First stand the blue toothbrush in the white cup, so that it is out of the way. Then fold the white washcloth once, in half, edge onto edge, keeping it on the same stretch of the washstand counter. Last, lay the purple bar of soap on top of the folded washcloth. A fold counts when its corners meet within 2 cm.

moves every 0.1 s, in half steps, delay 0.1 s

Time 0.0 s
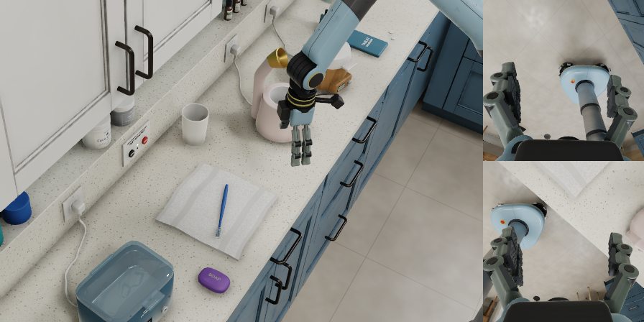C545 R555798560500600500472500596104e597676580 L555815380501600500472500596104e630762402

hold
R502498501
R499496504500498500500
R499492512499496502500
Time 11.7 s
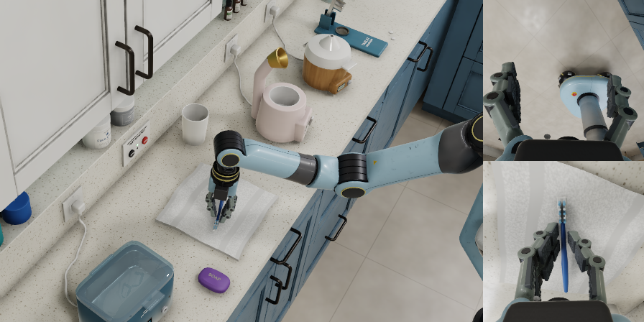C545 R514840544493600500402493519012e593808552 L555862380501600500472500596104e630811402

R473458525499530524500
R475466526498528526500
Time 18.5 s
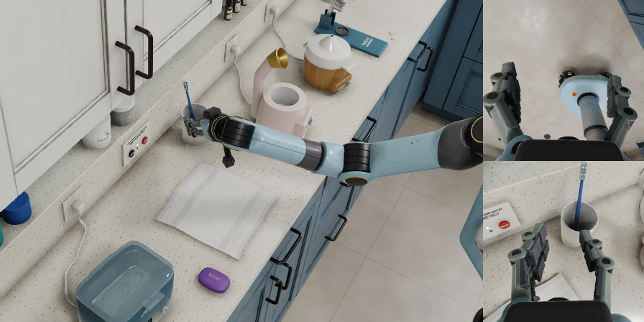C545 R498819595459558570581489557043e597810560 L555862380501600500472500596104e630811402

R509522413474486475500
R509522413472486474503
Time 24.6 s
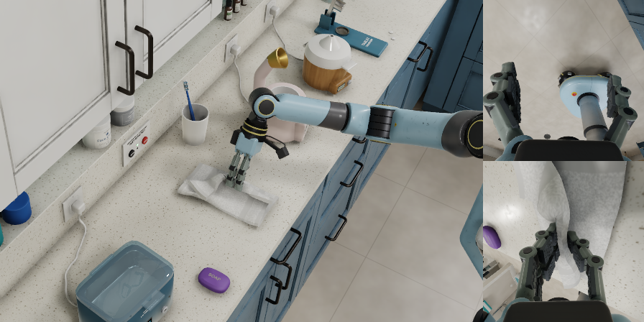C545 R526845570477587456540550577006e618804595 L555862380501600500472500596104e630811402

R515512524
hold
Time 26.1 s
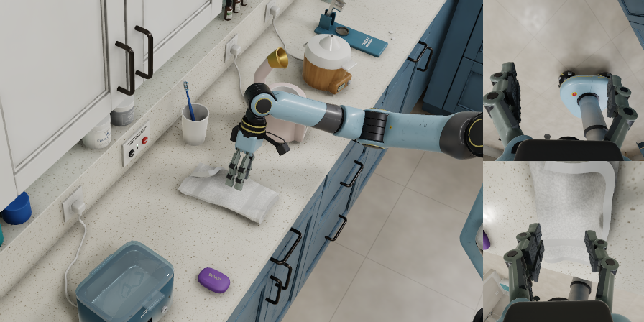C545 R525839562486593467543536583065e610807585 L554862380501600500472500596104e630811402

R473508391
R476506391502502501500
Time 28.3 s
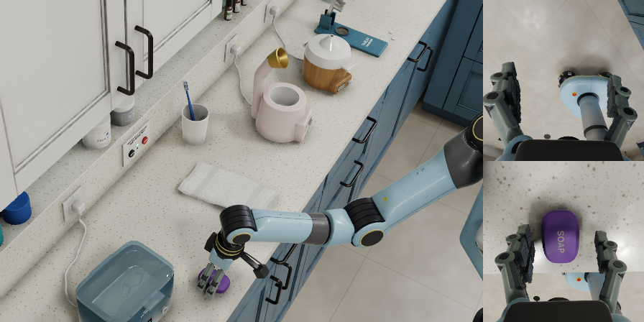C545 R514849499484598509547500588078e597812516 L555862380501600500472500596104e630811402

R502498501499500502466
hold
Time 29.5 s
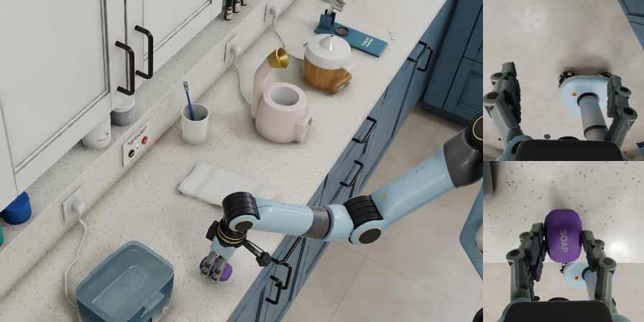C545 R515837503484598508544500590049e596811519 L555862380501600500472500596104e630811402

R509480610500482497500
R510490616501480498500
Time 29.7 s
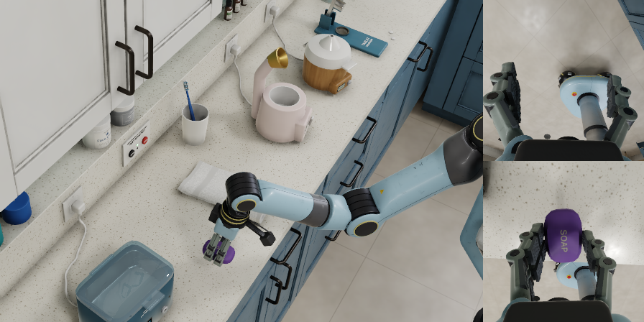C545 R516835515484599506537500593049e595812528 L554862380501600500472500596104e630811402

R512494615500480500500
R514494614500480500500
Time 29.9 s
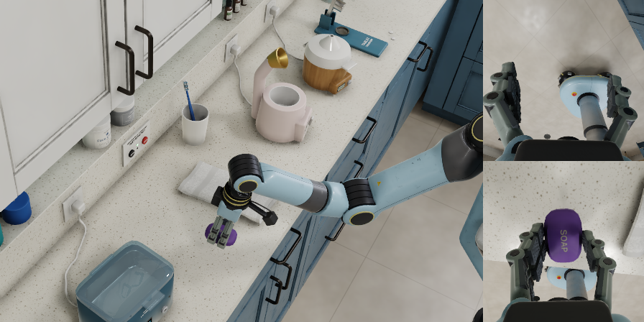C545 R517835526484599505530500595049e596814538 L555862380501600500472500596104e630811402

R512496615500480500500
R511498614500480500500
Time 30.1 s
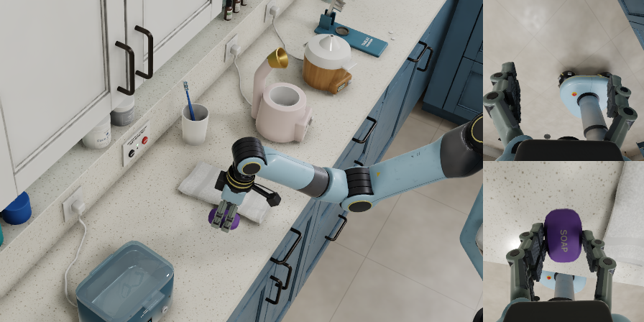C545 R518834538483598504523500597049e598815549 L555862380501600500472500596104e630811402

R511498614500480500500
R512498613500482500500
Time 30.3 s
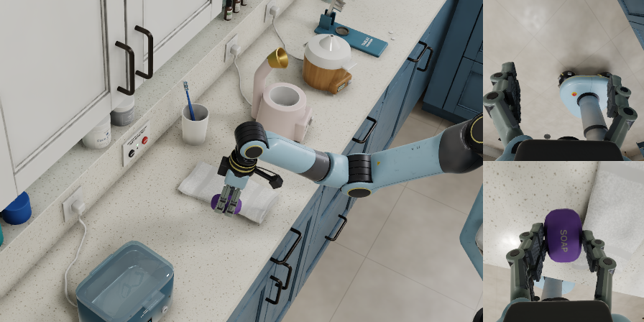C545 R519834550483599503516500599049e600813561 L554862380501600500472500596104e630811402

R512506603500484500500
R510520589500486500500
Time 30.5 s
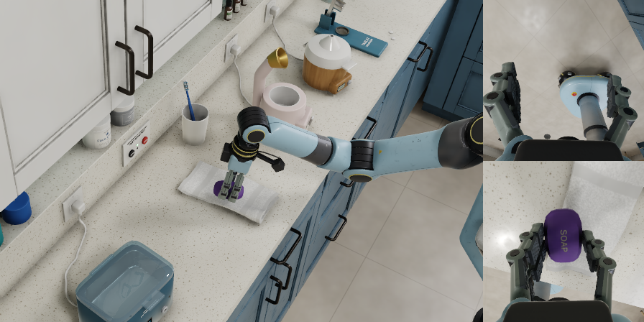C545 R521835561483599501510500600049e603811571 L555862380501600500472500596104e630811402

R506544558502490501500
R504562528
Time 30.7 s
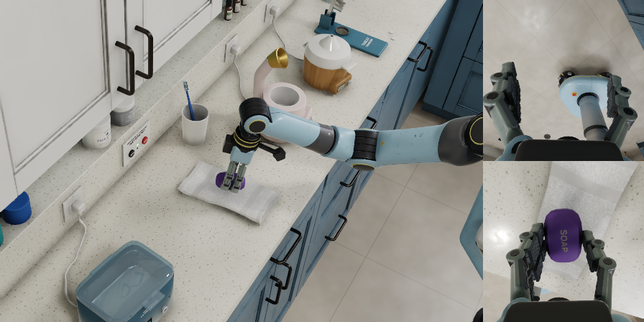C545 R521839568483598501506500600049e606810576 L555861380501600500472500596104e630811402

R502546507503498500500
R502516501
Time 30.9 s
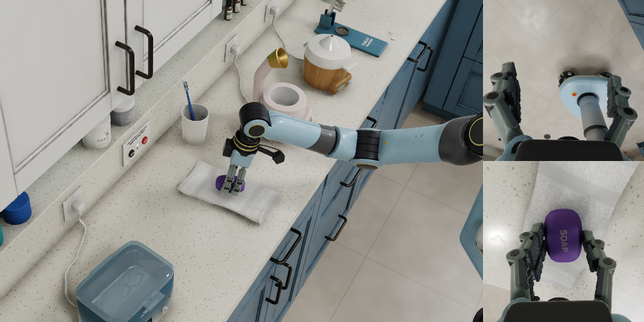C545 R521845569483599501505499600049e607812576 L555862380501600500472500596104e630811402

R501498498500500500500
hold
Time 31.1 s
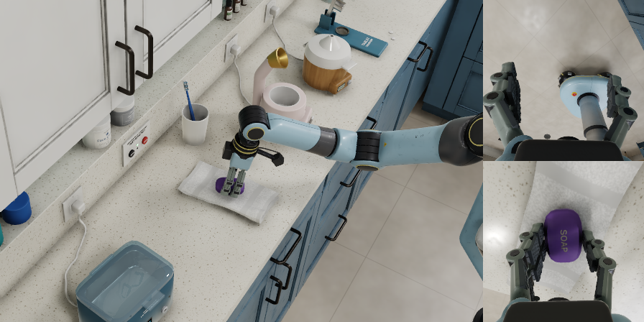C545 R522845569483599502505499600049e607812576 L555862380501600500472500596104e630811402

R501500498
R500504500
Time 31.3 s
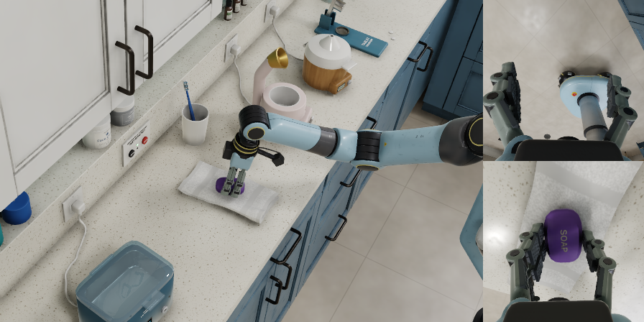C545 R522845569483599501505499600049e607812576 L554862380501600500472500596104e630811402

R502508501
R503510500
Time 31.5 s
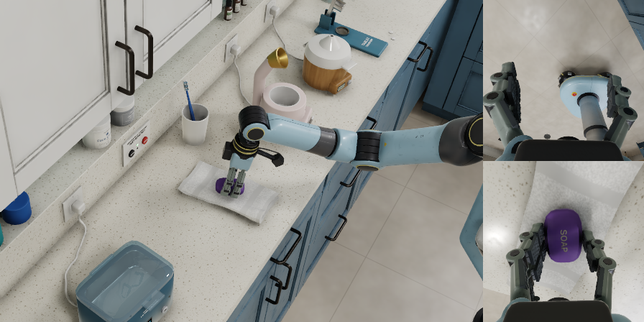C545 R522846569483599501505499600049e608812576 L554862380501600500472500596104e630811402

R501510498
R500510500
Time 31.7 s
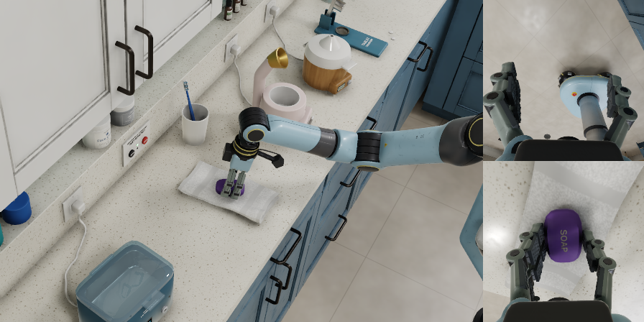C545 R522847569483599502505499600049e608813576 L555862380501600500472500596104e630811402

R500498500
hold
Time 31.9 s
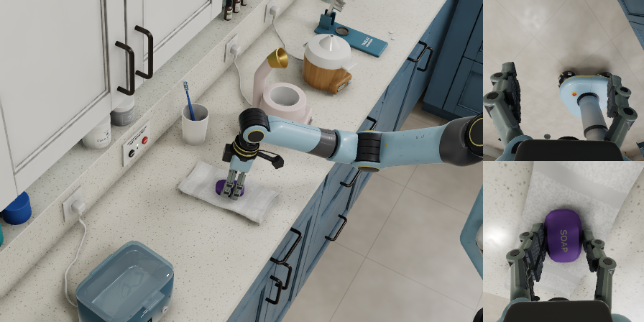C545 R522847569483598502505499600049e608813576 L555862380501600500472500596104e630811402

hold
hold
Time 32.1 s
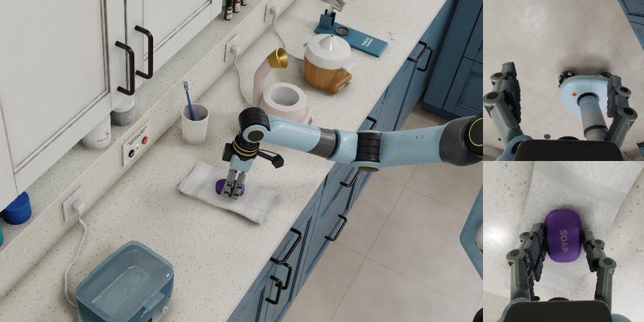C545 R522847569483599501505499600049e608813576 L555862380501600500472500596104e630811402

hold
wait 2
R501498498500500500519
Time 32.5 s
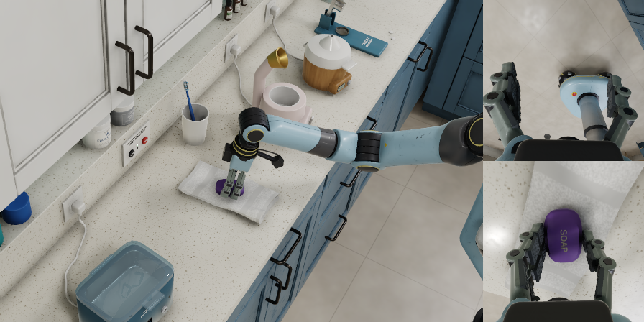C545 R522847569483599501505499600049e608813576 L555862380501600500472500596104e630811402

hold
hold
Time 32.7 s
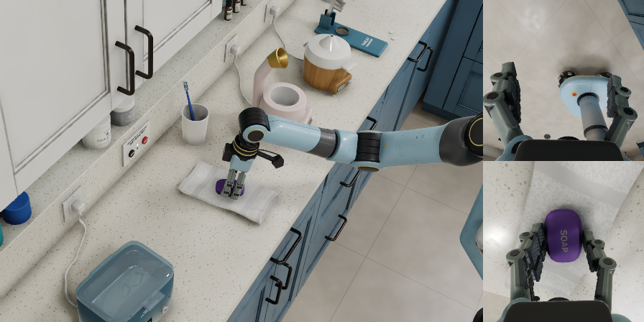C545 R522847569483599501505499600057e608813576 L555862380501600500472500596104e630811402

hold
hold
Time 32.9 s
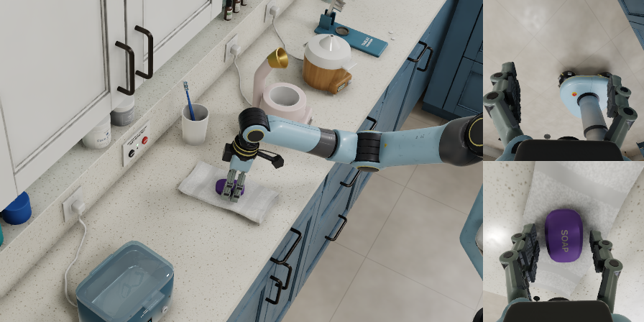C545 R522847569483599501505499600068e608813576 L555862380501600500472500596104e630811402

hold
R502452501
R500404503499500502500
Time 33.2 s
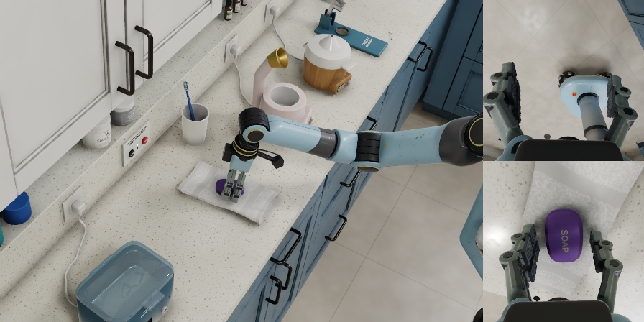C545 R522846569483599501505499600068e607812576 L555862380501600500472500596104e630811402

R500378503
R500388500
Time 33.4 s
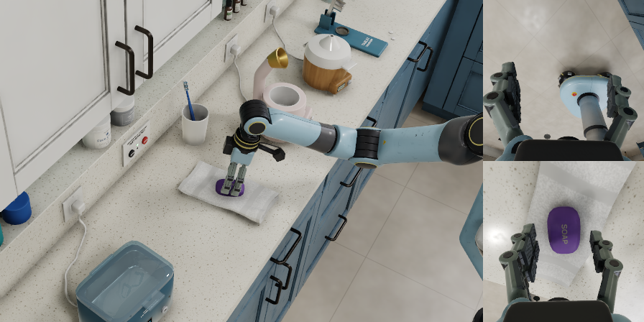C545 R522834570482598501505500600068e604807578 L555862380501600500472500596104e630811402

R499428502
hold
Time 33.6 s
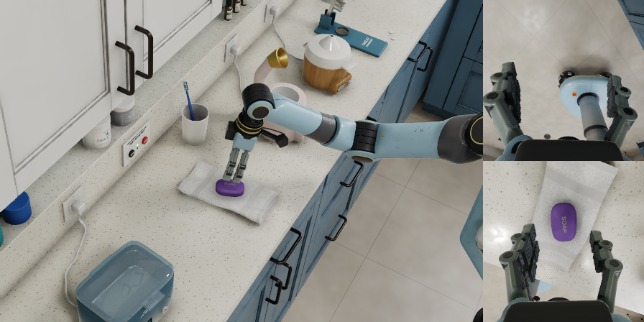C545 R521824569482598501505500600068e602804578 L555862380501600500472500596104e630811402

R502498501
hold
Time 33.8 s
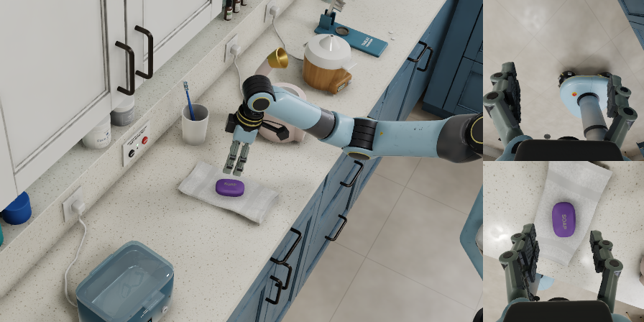C545 R521822570482598501505500600068e601804578 L555862380501600500472500596104e630811402

R503498500
hold
